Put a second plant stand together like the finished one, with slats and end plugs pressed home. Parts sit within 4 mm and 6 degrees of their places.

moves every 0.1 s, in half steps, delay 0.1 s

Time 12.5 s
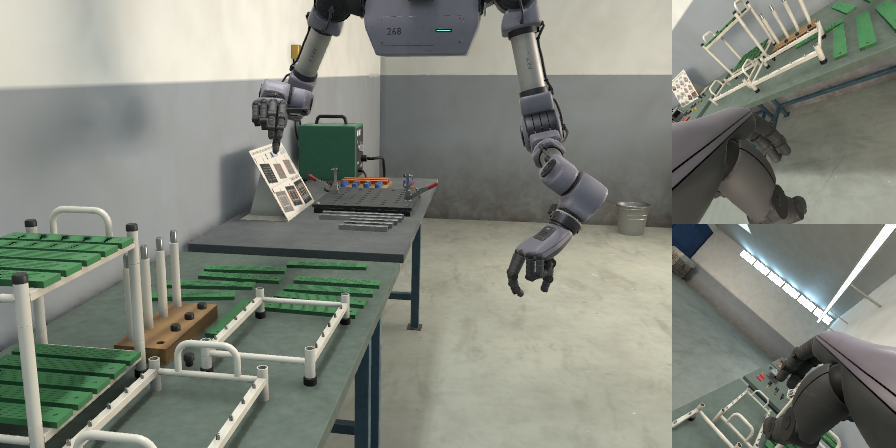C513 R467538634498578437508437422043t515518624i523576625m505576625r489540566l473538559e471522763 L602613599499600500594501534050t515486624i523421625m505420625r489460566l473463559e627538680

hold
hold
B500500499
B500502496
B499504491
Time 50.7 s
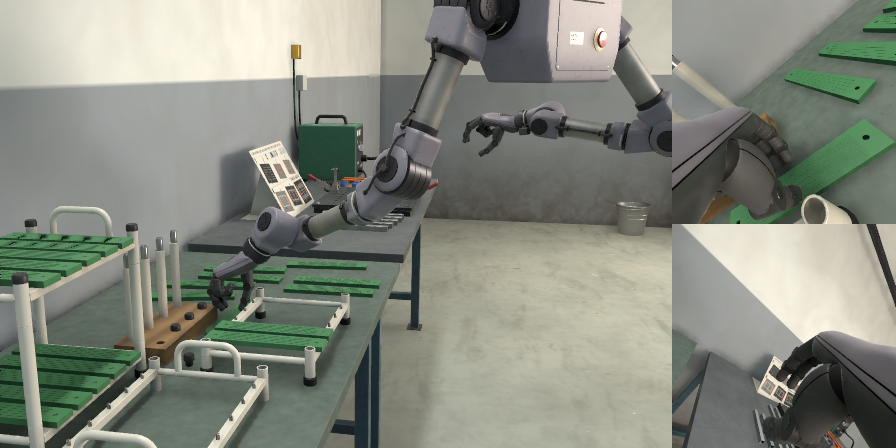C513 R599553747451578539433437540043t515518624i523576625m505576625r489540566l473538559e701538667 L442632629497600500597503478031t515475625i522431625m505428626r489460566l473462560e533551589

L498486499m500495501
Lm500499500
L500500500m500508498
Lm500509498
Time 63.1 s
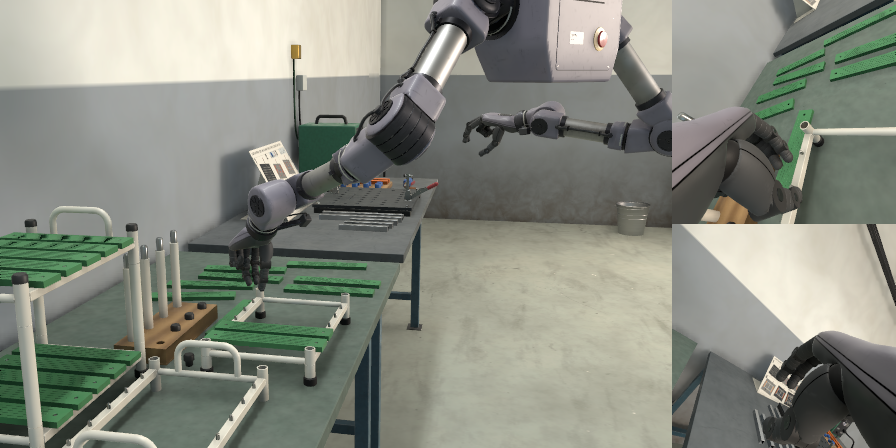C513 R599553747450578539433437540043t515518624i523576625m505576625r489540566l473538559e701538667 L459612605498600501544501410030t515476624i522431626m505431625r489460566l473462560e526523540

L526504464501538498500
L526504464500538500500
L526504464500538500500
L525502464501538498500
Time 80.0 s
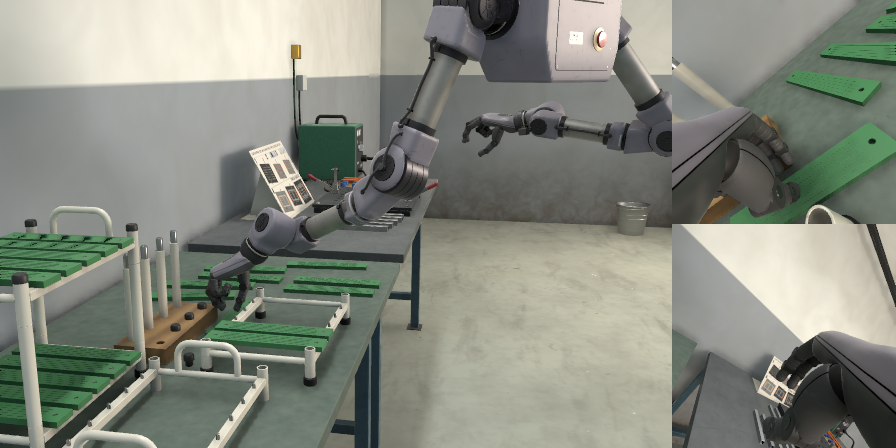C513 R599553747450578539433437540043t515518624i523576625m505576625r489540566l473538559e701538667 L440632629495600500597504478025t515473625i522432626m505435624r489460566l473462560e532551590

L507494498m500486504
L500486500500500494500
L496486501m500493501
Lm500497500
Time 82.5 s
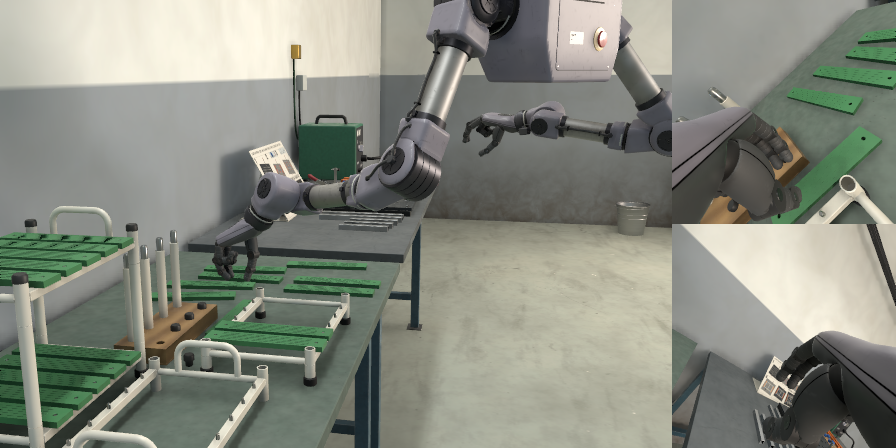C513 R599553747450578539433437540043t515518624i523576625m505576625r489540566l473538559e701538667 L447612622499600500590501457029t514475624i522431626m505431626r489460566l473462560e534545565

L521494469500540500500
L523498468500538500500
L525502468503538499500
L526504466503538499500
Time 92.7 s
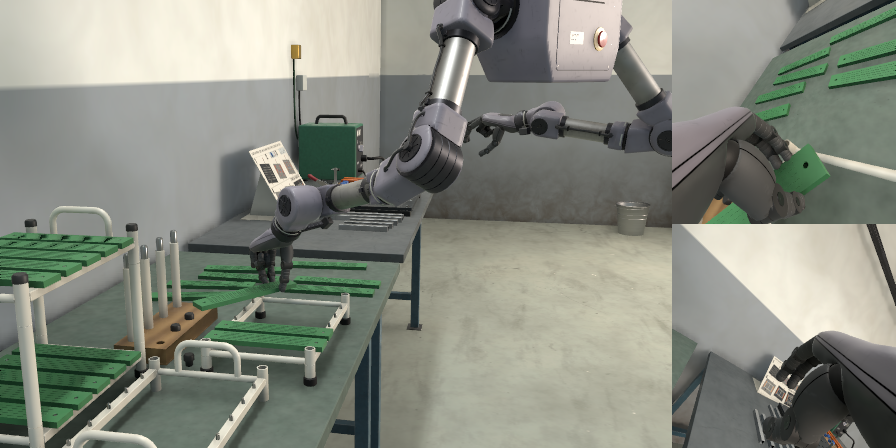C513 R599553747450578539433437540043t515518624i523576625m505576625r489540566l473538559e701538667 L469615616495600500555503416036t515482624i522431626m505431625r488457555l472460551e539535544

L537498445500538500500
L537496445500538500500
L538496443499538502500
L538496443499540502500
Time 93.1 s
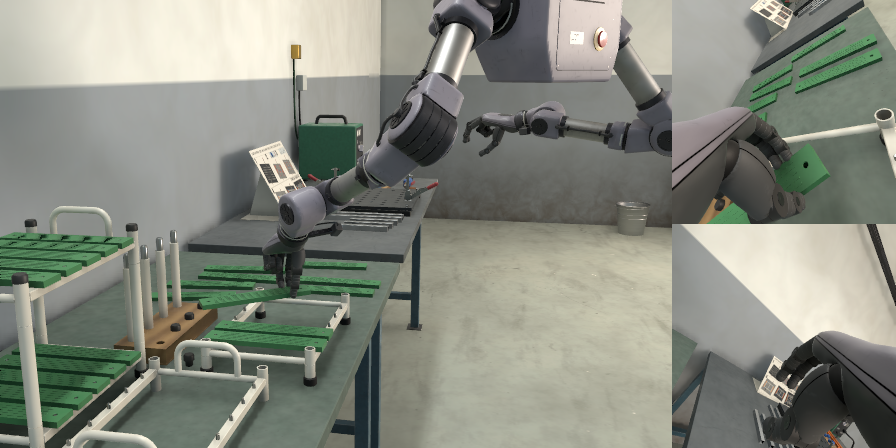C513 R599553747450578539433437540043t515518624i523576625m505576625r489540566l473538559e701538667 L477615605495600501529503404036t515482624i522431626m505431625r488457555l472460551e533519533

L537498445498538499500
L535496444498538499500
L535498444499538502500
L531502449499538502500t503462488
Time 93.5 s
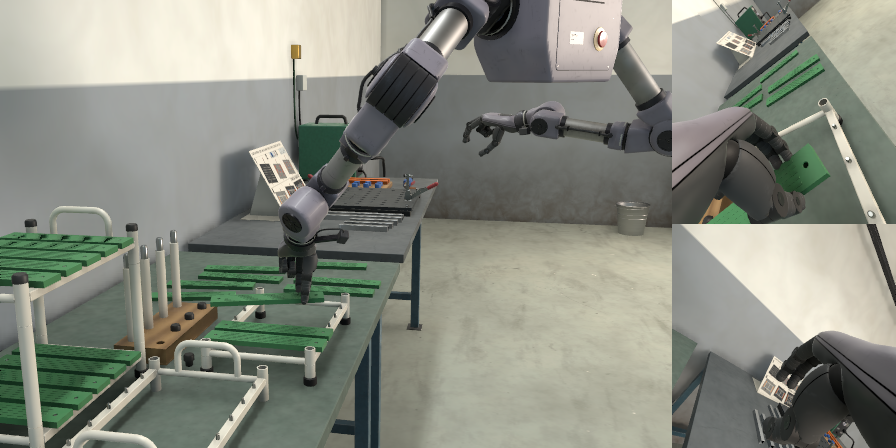C513 R599553747450578539433437540043t515518624i523576625m505576625r489540566l473538559e701538667 L485614593494600502500502400036t515482624i522431626m505431625r488457555l472460551e522504529

L527510456498534499500
L518524470498522499500
L508534484500508500500
L504526493
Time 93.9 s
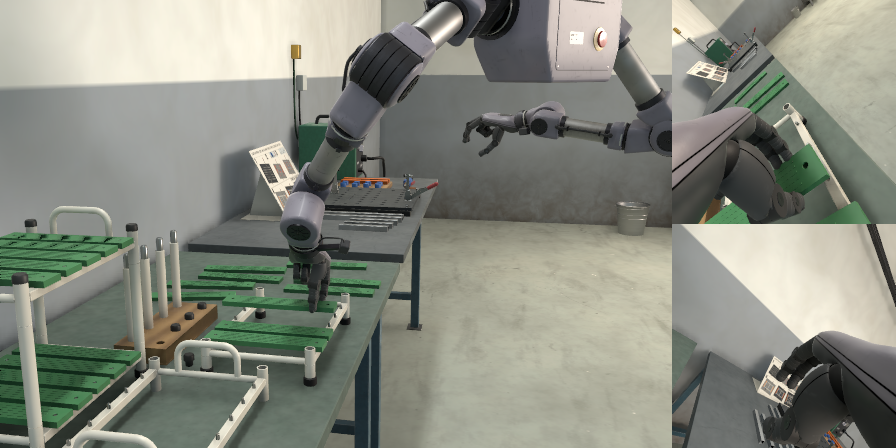C513 R599553747451578539433437540043t515518624i523576625m505576625r489540566l473538559e701538667 L491617585494600503481502402036t514482624i522431626m505431625r488457555l472460551e523506529

hold
hold
hold
L501506498
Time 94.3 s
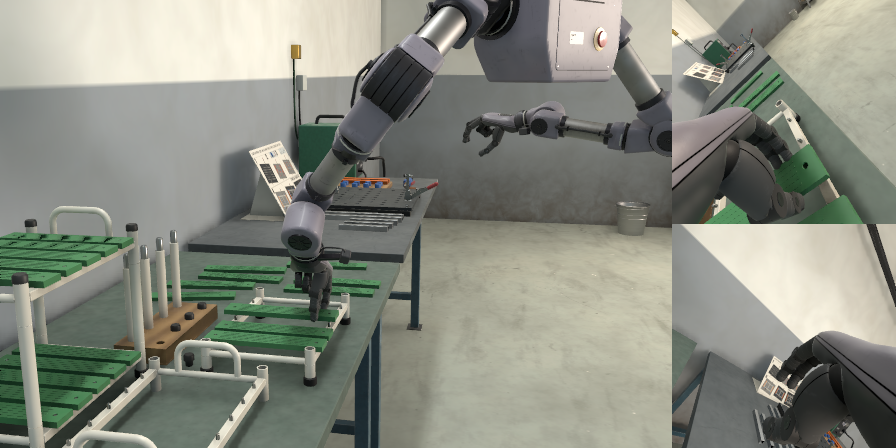C513 R599553747451578539433437540043t515518624i523576625m505576625r489540566l473538559e701538667 L491620585494600503480502402036t514482624i522431626m505431625r488457555l472460551e524507529

L501512498498502499500
hold
hold
L498504499
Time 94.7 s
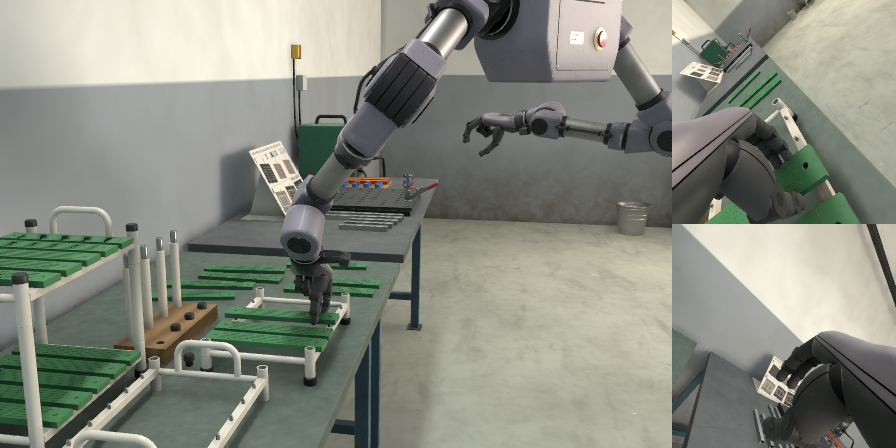C513 R599553747451578539433437540043t515518624i523576625m505576625r489540566l473538559e701538667 L491621585494600503480501402036t514482624i522431626m505431625r488457555l472460551e526510530

L498510499
L500512500
L500510500
L500506500
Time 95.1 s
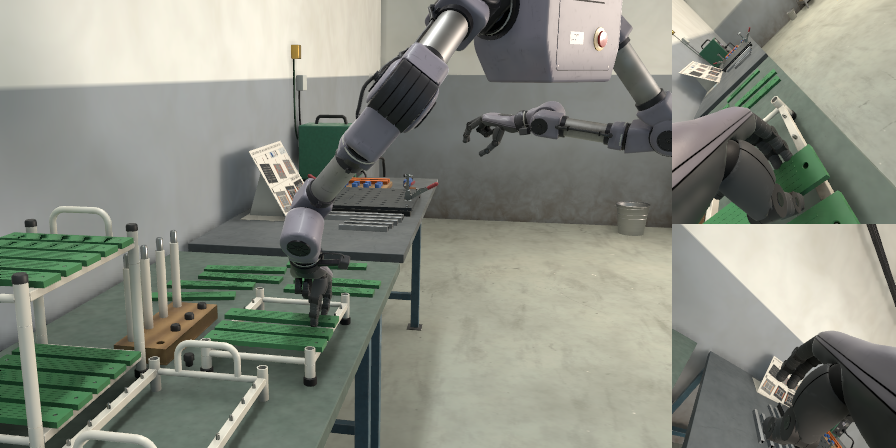C513 R599553747451578539433437540043t515518624i523576625m505576625r489540566l473538559e701538667 L491623585494600503480501402036t514482624i522431626m505431625r488457555l472460551e527513531

hold
hold
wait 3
L498498499
hold
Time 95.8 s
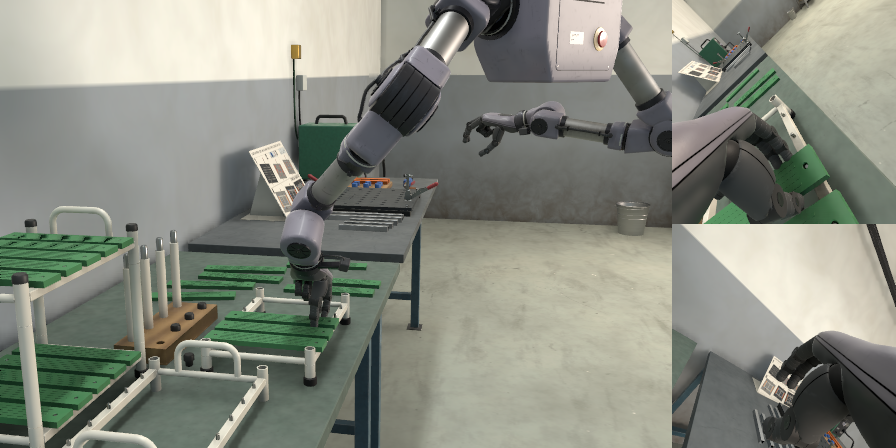C513 R599553747451578539433437540043t515518624i523576625m505576625r489540566l473538559e701538667 L491624585494600502480501402036t514482624i522431626m505431625r488457555l472460551e528513531

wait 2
Lt502480496i499510497m500510496
Lt499500500i500501500m500501500
Lt500501500i500499500m500499500
Li500499500
Li500499500m500499500
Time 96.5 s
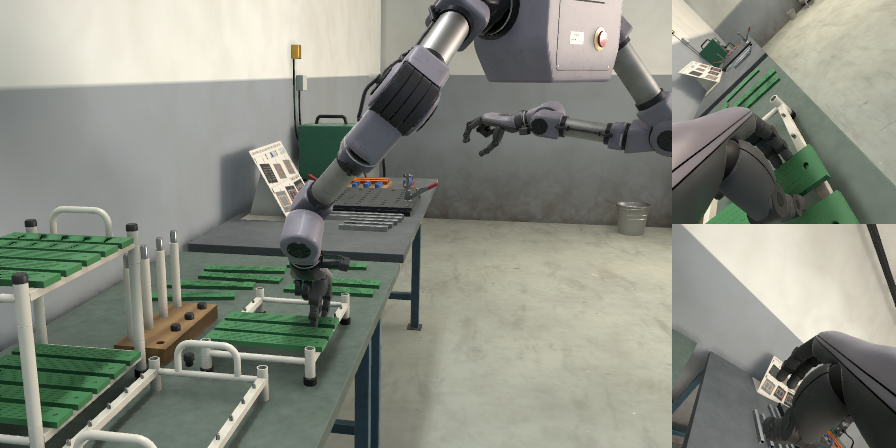C513 R599553747451578539433437540043t515518624i523576625m505576625r489540566l473538559e701538667 L491624585494600503480501402040t514484624i523429626m505429626r488457555l472460551e527513531

Lt500501500
Lt500505500i500495500m500495500
Lt500504500i501494500m500494499r500502505l500501504
Lt500503500m500496499r500501505l501503505
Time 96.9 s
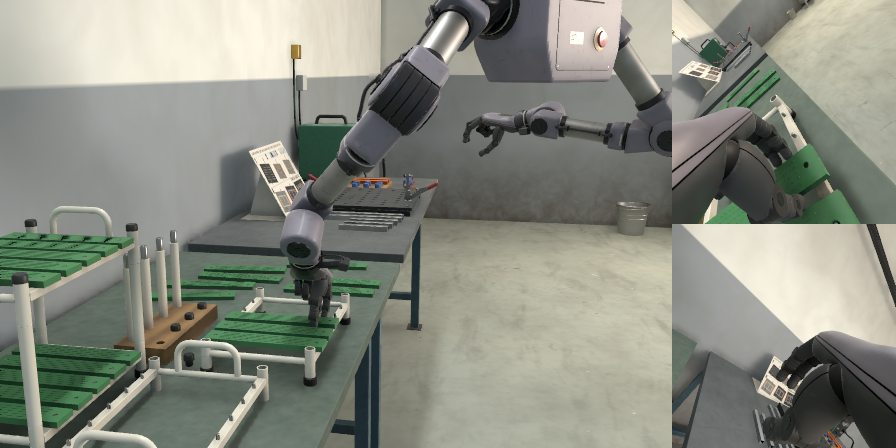C513 R599553747451578539433437540043t515518624i523576625m505576625r489540566l473538559e701538667 L491624585494600503480501402044t515484624i523425626m505425626r488457557l472460552e527513531

Lt500502500i500499500m500499500r500501505l501502506
L500494500t500501500m500501500r500501505l500501504
L499482502r500501505l500500503
L494476504498500499500t500500501i500504500m500503500r500501504l500500502
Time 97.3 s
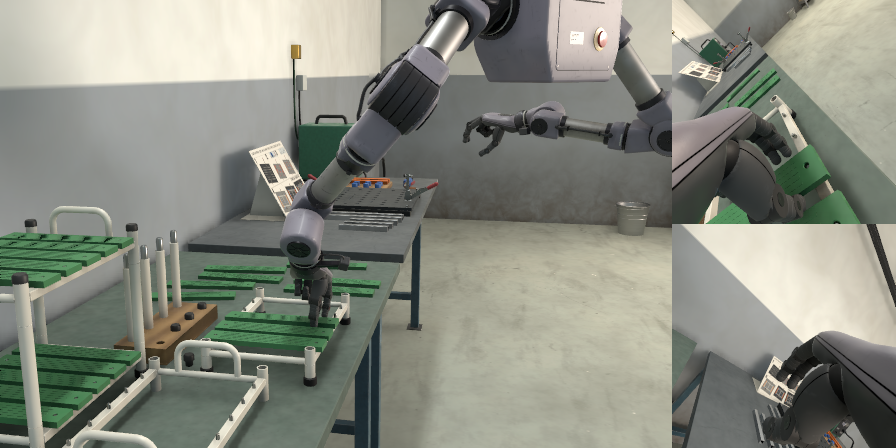C513 R599553747451578539433437540043t515518624i523576625m505576625r489540566l473538559e701538667 L491622585494600502480501402046t515485624i523424626m505424625r489459564l473462558e526511530

L485484508496500499500t500495500
L482494511497500497500t501483497i499508498m500507498r500500499l500500499
L481498513495500496500t500497500i500503500m500502500r500500501l500500501
L480498515494500498500t500499500i500504500m500504500l500500501
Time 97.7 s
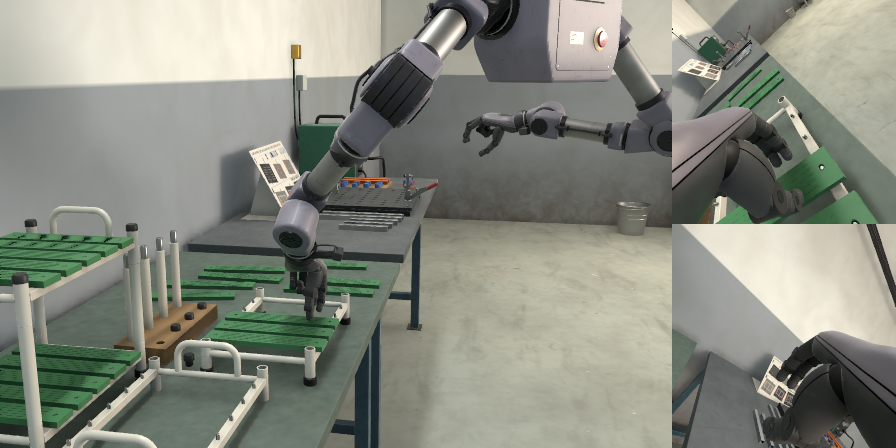C513 R599553747451578539433437540043t515518624i523576625m505576625r489540566l473538559e701538667 L487620587496600499480499402029t515474623i522431625m505430624r489460565l473462559e524510531

L480498515494500498500t500500501m500503501l500500501
L480498510497500497500i500505500m500504500
L479498508497500497500t500496500m500504500
L477500505496500499500t500496500i500505500m500505500
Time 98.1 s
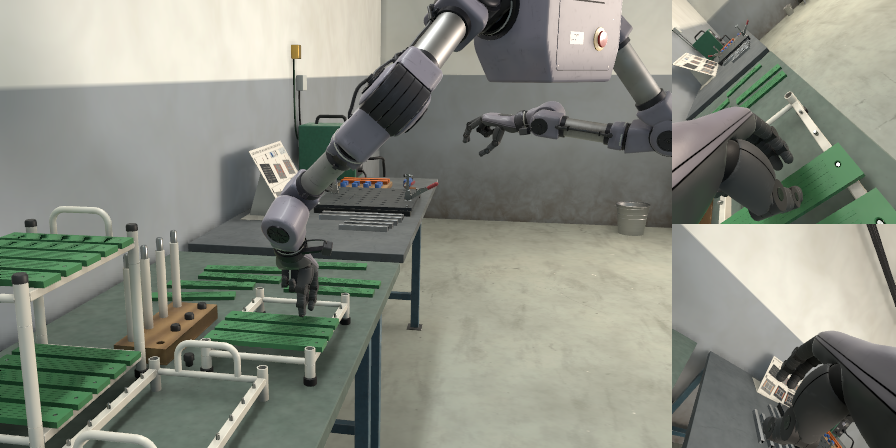C513 R599553747451578539433437540043t515518624i523576625m505576625r489540566l473538559e701538667 L483619589498600496479496402026t515474624i522435625m505433625r489460566l473462560e524514534

L475502505t500496500i500504500
L472502503t500496500i500505500m500505500
L471502499t500496500i500504500m500505500
L470502496t500496500i499505500m500505500
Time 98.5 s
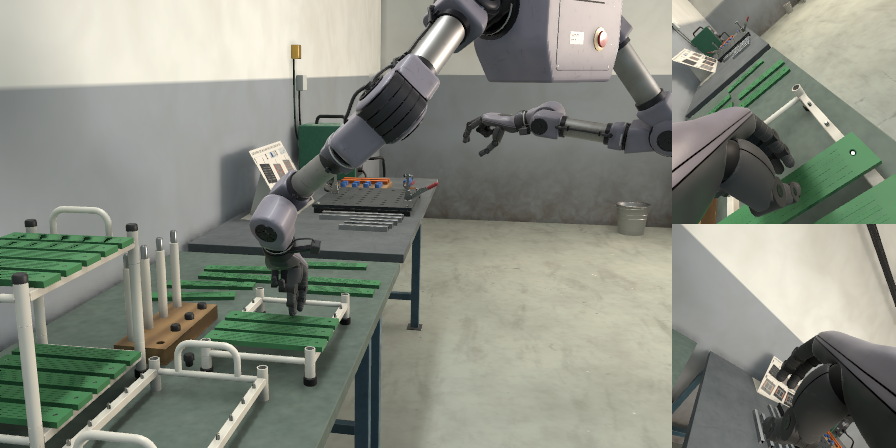C513 R599553747451578539433437540043t515518624i523576625m505576625r489540566l473538559e701538667 L477620589498600495479495402015t515469624i522440625m505440625r489460566l473462560e522517537

L472502495t500496500i500504500m500505500
L478506497t500496500i499506500m500505500
L488514498t500496500i499506500m500505500
L496520499t500496500m500505500
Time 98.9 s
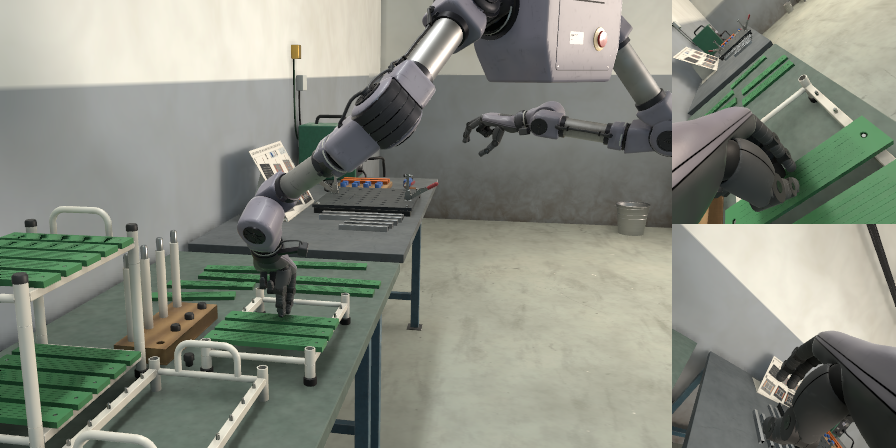C513 R599553747451578539433437540043t515518624i523576625m505576625r489540566l473538559e701538667 L473621589498600496479495402004t516465624i521446626m505446625r489460566l473462560e521520540

L501522498t499496500i500503499m500504500
L500524494t499495500
Lt499495500
L501516496t499494500i500501500
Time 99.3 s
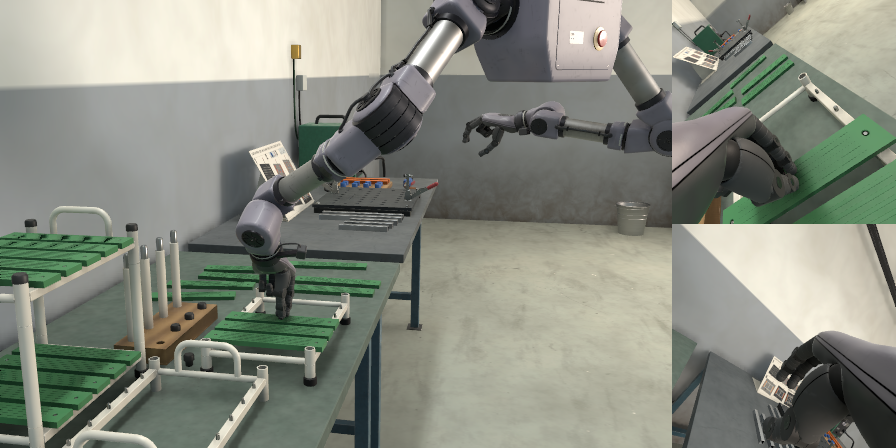C513 R599553747450578539433437540043t515518624i523576625m505576625r489540566l473538559e701538667 L473622589499600496479495402000t516462625i521448625m505450625r489460566l473462560e522521541

L501504496499500502500t501483494i499509497m500507496r500500498l500500498
L501490498t503468484i499517492m500514491r500500497
L499478497t505466480i498520490m500515490r500500497l500500497
L498474499t506464478i498522489m500516490r500500497
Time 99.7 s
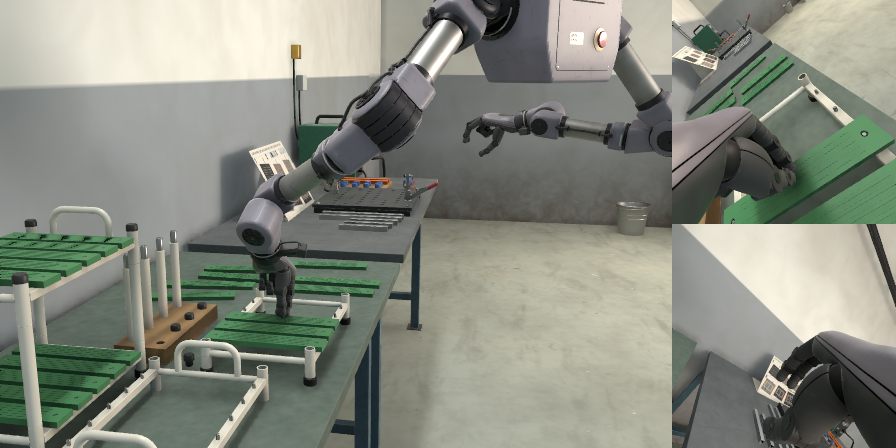C513 R599553747451578539433437540043t515518624i523576625m505576625r489540566l473538559e701538667 L473620589498600495479495402000t515455623i521448625m505453623r489460564l473462558e520518539

Lr500500497l500500498
Lr500500497l500500498
Lt504473485i499518492m500510494r500500497l500500498
Lt504475487i499516493m500509495r500499497l500500498
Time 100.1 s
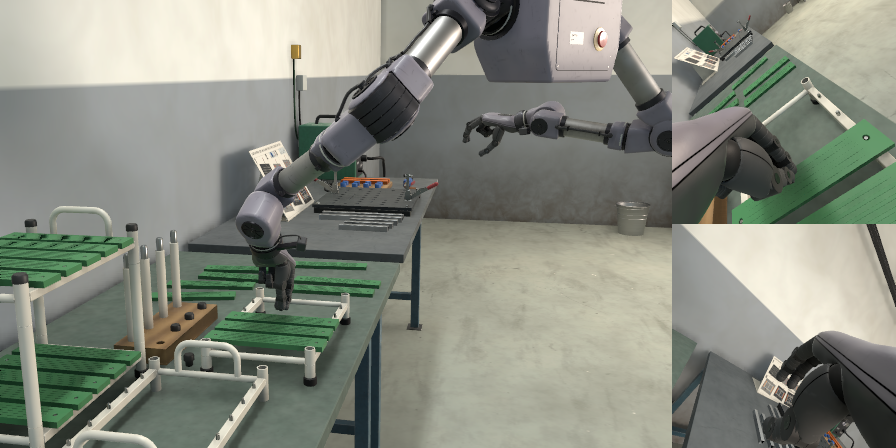C513 R599553747451578539433437540043t515518624i523576625m505576625r489540566l473538559e701538667 L473618589498600495479495402000t515455623i521449626m505454623r489460560l473462555e520516538

Lt503478489i499515493m500507495r500499497l500499498
Lt502485493i499510496m500504498r500499497l500499498
Lt501490495i499507497m500502499l500499498
Lt501494497i500505498m500501500r500499498l500499498
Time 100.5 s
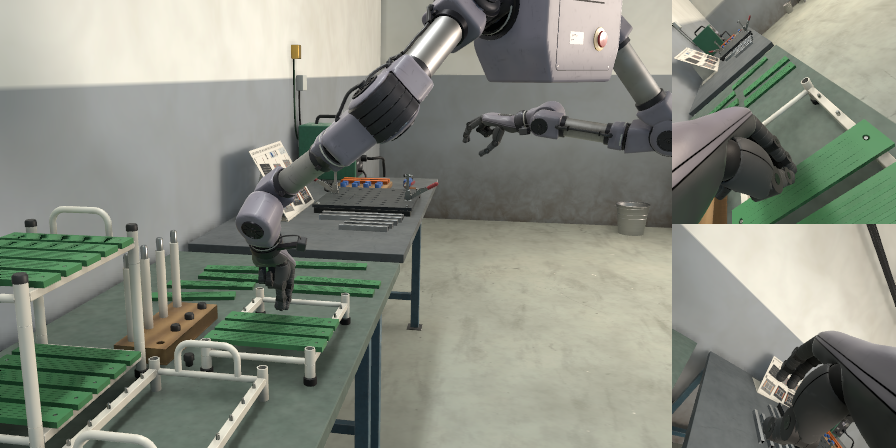C513 R599553747451578539433437540043t515518624i523576625m505576625r489540566l473538559e701538667 L473618589498600495479495402000t515456623i521448626m505453624r488458556l473461552e520517538

L500498500t500501499i500501499m500497501r500499498l500499498
L500488500i500501500m500497501r500499500l500499499
L498476499i500501500m500497501r500500502l500499500
L498474499t499506500i501494501m500491502r500501504l500501502
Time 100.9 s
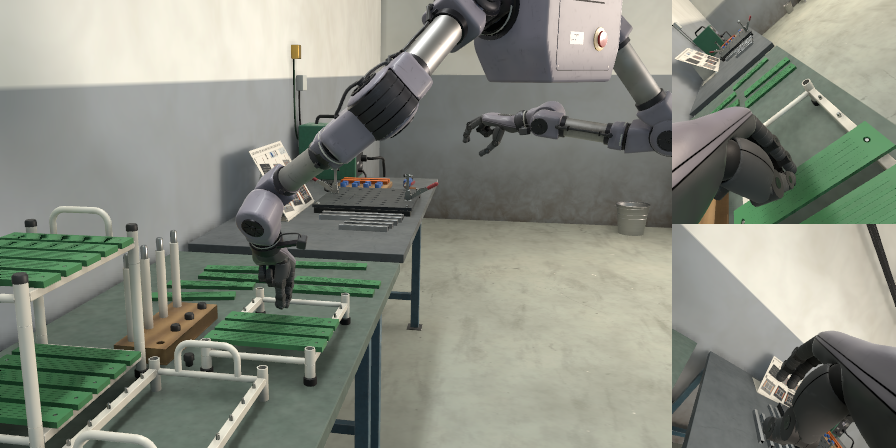C513 R599553747450578539433437540043t515518624i523576625m505576625r489540566l473538559e701538667 L473615589498600495479495402000t515459623i521448626m505451624r488457556l472460551e518513537

L500478500t499519501i502483501m500483502r500503506l500501504
L502488501t500527501i503470501m500474501r500502507l501502508
Lt500522501i502481500m500478500r500501507
Li501489498
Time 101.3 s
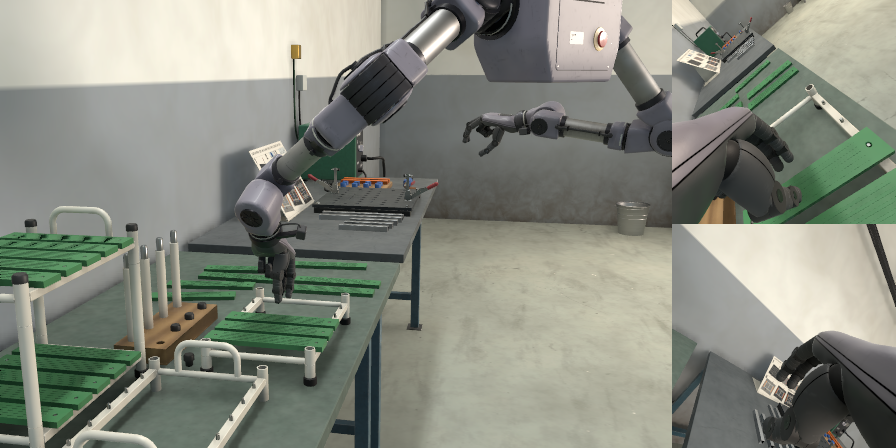C513 R599553747451578539433437540043t515518624i523576625m505576625r489540566l473538559e701538667 L473612589498600495479495402044t515483624i523422627m505425626r489460564l473462558e516509536

Lt500504500
hold
hold
Lt501499500i500501500m500500499 B507500493
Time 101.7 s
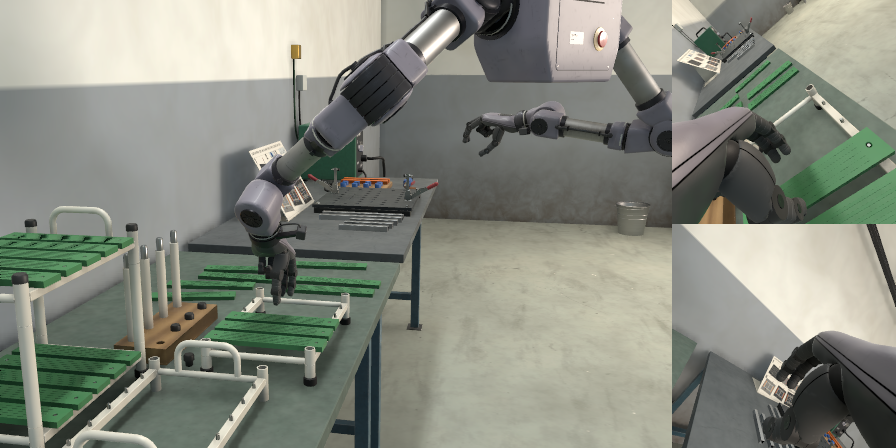C513 R599553747451578539433437540043t515518624i523576625m505576625r489540566l473538559e701538667 L473612589498600495479495402052t514487624i523420625m505420626r489460566l473462559e516509536

Li500501500 B520500481
B535500467
B547499456
B556499448
